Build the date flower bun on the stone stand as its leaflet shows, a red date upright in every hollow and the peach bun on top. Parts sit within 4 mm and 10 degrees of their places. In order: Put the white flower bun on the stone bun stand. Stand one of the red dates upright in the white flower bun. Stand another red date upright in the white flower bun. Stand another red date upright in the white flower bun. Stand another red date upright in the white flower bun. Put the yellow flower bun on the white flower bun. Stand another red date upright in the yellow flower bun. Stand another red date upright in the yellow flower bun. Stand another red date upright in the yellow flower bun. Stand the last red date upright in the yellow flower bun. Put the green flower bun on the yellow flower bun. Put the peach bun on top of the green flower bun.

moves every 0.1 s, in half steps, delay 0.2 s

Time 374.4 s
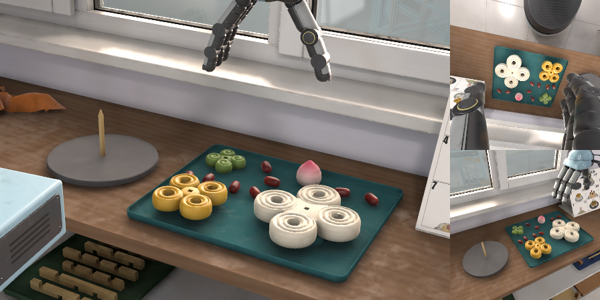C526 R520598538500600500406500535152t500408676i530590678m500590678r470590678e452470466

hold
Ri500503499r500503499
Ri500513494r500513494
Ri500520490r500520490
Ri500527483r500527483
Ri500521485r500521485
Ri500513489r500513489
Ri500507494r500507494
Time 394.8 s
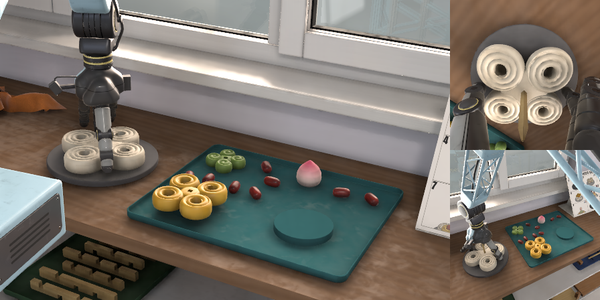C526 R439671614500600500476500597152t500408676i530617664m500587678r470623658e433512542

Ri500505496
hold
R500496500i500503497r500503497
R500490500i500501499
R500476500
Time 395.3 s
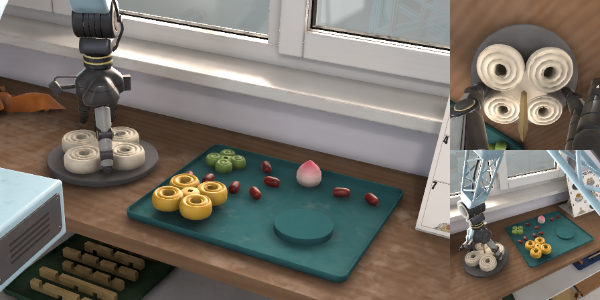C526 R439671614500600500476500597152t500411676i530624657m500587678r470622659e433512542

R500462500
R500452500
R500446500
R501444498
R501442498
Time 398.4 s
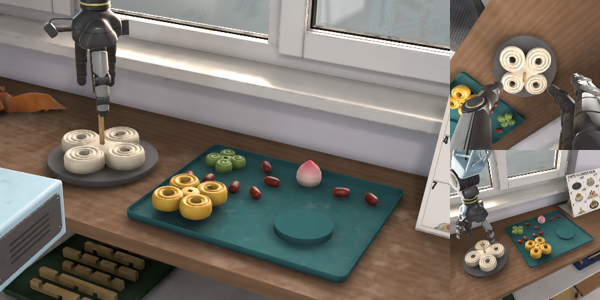C526 R439641614500600500476500597091t500442684i530595677m500556683r470588680e431495528

R529498491500508500500t500502500i500492503m500492500r500492503
R535498489500510500500t500502500i500492503m500492500r500492503
R540498488500512500500t500502500i500492503m500492500r500492502
R544496488500512500500t500502499i500492503m500493499r500492502
R545496486500510500500i500492502m500495499r500492502
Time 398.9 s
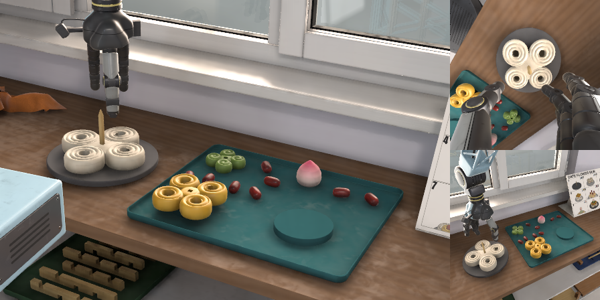C526 R446641612500600500483500599076t500445684i530583682m500544684r470577685e433495526

R542498487500510500500t500502499i500492502m500496499r500492502
R542498487500512500500t500504499i500492502m500497499r500492502
R544498488500512500500t500504499i500492502m500497499r500492501
R545500486500510500500t500505499i500492502m500497499r500492501
R545502486500510500500t500506499i500492501m500497499r500491501
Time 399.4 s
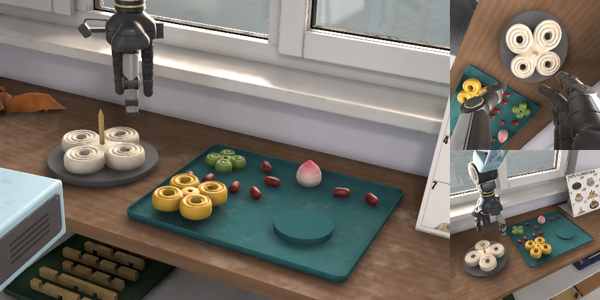C526 R458640608500600500493500600065t500449683i530571685m500537682r470564688e437494524

R542502487500510500500t500506499i500492501r500491501
R542500487500510500500t500506499i500492501m500498499r500491501
R544500488500510500500t500505499i500492501m500498499r500491500
R544502488499512502500t500505499i500492501m500498499r500491500
R542504487499512502500t500504499i500492501m500498499r500491500
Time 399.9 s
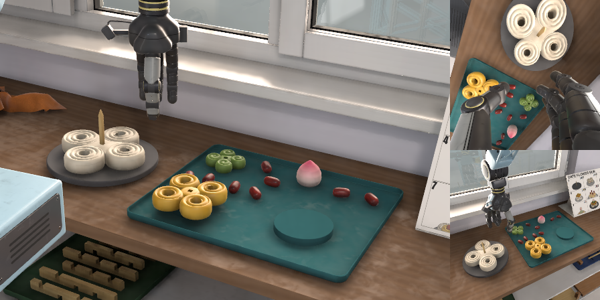C526 R470640604500600500503500600054t500456681i530559687m500533681r470551689e442494523

R543502485500510500500t500504498i500492500m500498499r500492500
R542502487502510501500t500504498i500492500m500498499r500492500
R544504488501510503500t500504498i500492500m500498499r500492499
R544506488499510502500t500504498i500492500m500498499r500492499
R542506487499510502500t500504498i500492500r500492499
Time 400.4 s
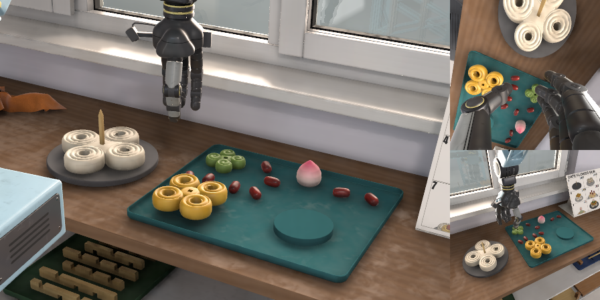C526 R481641601499600500513500599044t500463679i530547688m500530679r470538689e448495521

R542506487501510503500t500504498i500492499r500492499
R545508486501510503500t500503498i500492499r500492499
R545510486501510503500i500492499r500492499
R542510487501510503500i500492499r500492498
R543510485501510503500i500492499r500492498
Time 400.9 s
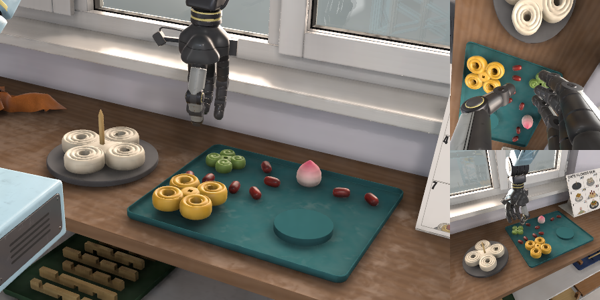C526 R493643597496600501523500597037t500469676i530535687m500529678r470526687e454497520

R543510485501510503500i500492499r500492498
R542510487501510503500i500492498r500492498
R541510486501510503500i500492498r500492498
R542510487501510503500i500492498r500492498
R542510487501510503500i500492498r500492497
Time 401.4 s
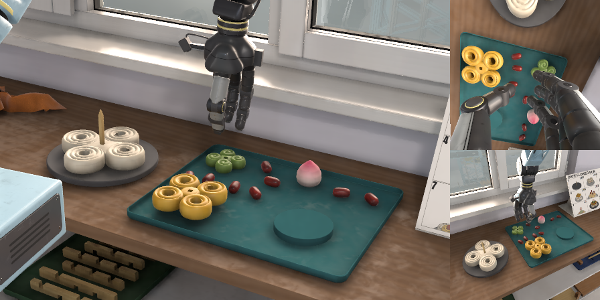C526 R505646593494600502532500595037t500469676i530523685m500529678r470514684e462500519

R542512487501510503500i500492498r500492497
R542514489501510503500i500492498r500492497
R544516488501510504500i500492497r500492497
R544516488502508505500i500492497r500492497
R544516488503508503500i500492497r500493497
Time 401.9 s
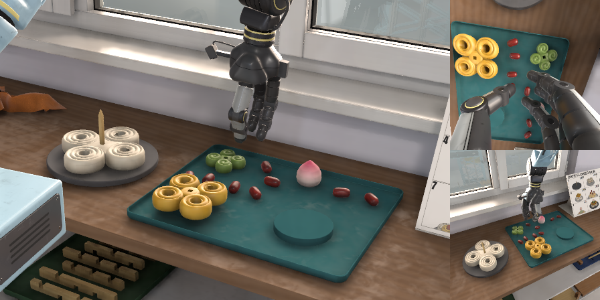C526 R516649590491600504541500591036t500469676i530511682m500529678r470502680e469503518

R538514488501508503500i500493497
R533512490501508503500i500493497r500497498
R523510493i500493497
R515506494502502501500i500493496r500498498
R507502498i500493496
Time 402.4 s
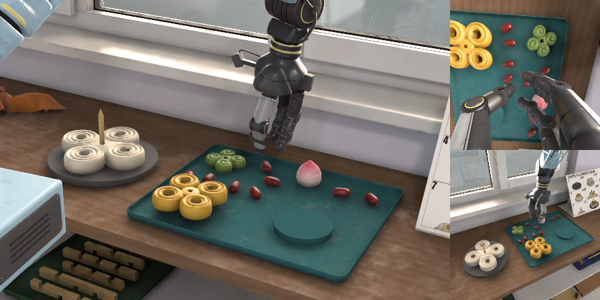C526 R526653587488599506547501588037t500469676i530500677m500529678r470494677e477508517

Ri500493496r500498498
Ri500494496
Rr500498498
Ri500497497
Ri500497498r500499498
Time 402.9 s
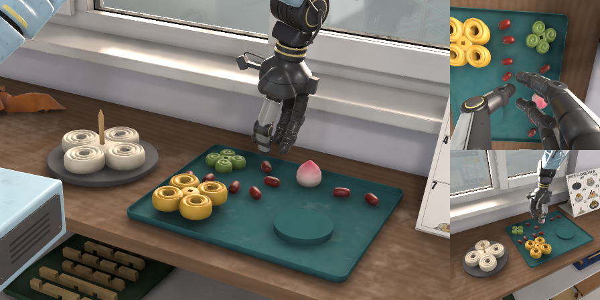C526 R528654587488599507548500588037t500469676i530490671m500529678r470491674e479509516

Ri500497498r500499498
Ri500498498r500498498
Rr500498498
Ri500499498r500498498
Ri500499498r500498498
Ri500499498r500498498
Ri500499498r500498498
Ri500498498r500498498
Ri500498498r500499498
Ri500498498r500499498
Ri500499498r500499498
Ri500499498r500498498
Ri500499498r500498498
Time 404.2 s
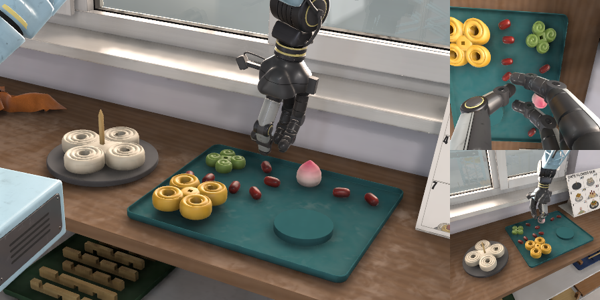C526 R528654587488599507548500588037t500469676i530482662m500529678r470484665e479509516

Ri500499498r500498498
Ri500499498r500499498
Ri500499498r500499498
Ri500499498r500499498
Ri500499498r500499498
Ri500499498r500499498
Ri500499498r500499498
Ri500499498r500499498
Ri500499498r500499498
Ri500499498r500499498
Ri500499498r500499498
Ri500499498r500499498
Ri500499498r500499498
Ri500499498r500499498
Ri500499498r500499498
Ri500500498r500499498
Ri500500498r500499498
Ri500500498r500499498
Ri500499498r500499498
Ri500499497r500499498
Rr500499498
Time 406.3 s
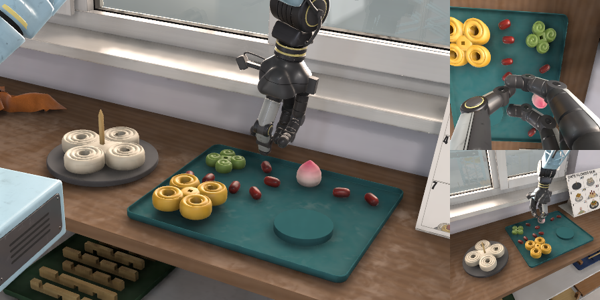C526 R528654587488599507548500588037t500469676i530476649m500529678r470477652e479509516

Ri500499498r500500498
Ri500499498r500500498
Ri500499498r500500498
Ri500500498r500499498
Ri500500498r500499497
Ri500500498
Ri500499498r500499498
Ri500499497r500499498
Rr500499498
Ri500500498r500500498
Ri500500498r500500498
Ri500500498r500500498
Ri500500498r500500498
Ri500500498r500499498
Ri500500498r500499497
Ri500500497
Rr500500498
Ri500500497r500500498
Ri500500497r500500498
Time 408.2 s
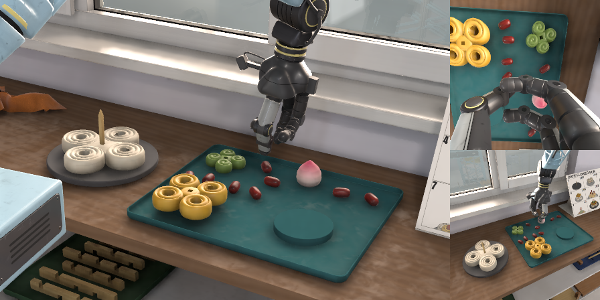C526 R528654587488599507548500588037t500469676i530474636m500529678r470474640e479509516

Rr500500498
Ri500500497r500500498
Rt500501500r500500498
Rt500503499i500500497r500500498
Rt500502499i500500497r500500498
Rt500500499r500500498
Rt500498499i500500497r500500498
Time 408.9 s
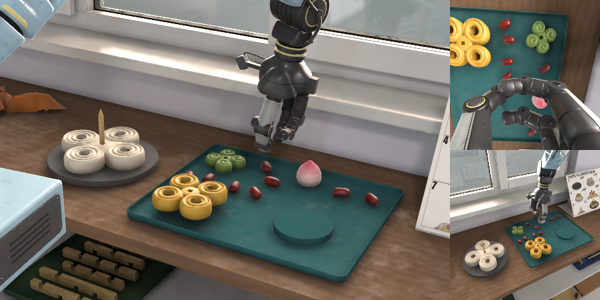C526 R528654587488599507548500588034t500471674i530474631m500529678r470474636e479509516

Rr500500498
Ri500500497r500500498
Rt500500499r500500498
Ri500500497r500500498
Rt500501499r500500498
Rt500501499i500500498r500500498
Rt500501499i500500498r500500498
Rt500502499i500500498r500500498
Ri500500498r500500498
Rt500502499i500500498r500500498
Ri500501498r500500498
Ri500501498r500500498
Rt500501499r500500498
Rt500495499i500502505r500500498
